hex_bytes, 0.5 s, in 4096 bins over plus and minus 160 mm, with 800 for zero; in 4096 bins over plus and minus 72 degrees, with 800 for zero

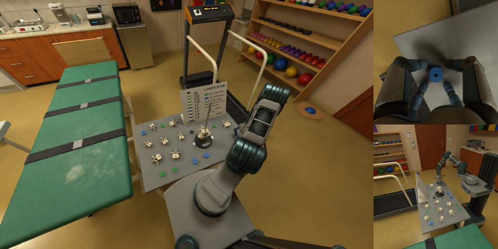R 434 836 540, 0 100 0, -77 0 64, 62, tips 0 -40 158, 41 0 157, 0 41 157, -41 0 157. Base. Head -22 52. Camera 855, 0 78 62, 100 0 0

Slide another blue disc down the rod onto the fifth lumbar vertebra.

7FC7FD802800800800B4A80086F8007988007FF80078E7FC85E8007F8800800800800800
